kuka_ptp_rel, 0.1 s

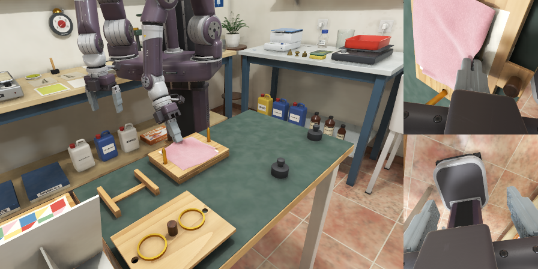R joints -14 11 35 118 0 16 14, 328 -122 160, 0 0 -100, 0 -100 0, 94. L joints -34 6 85 81 -76 33 75, 332 149 60, 28 44 -85, -45 -72 -52, 2. Torso joints 768. Base. Camera 1038 473 490, -83 -28 -48, -29 96 -5

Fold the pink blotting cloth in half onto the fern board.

L: PTP_REL {A1 -0.23, A2 0.01, A3 0.00, A4 0.03, A5 0.16, A6 0.03, A7 0.08}
L: GRIP(3.5)
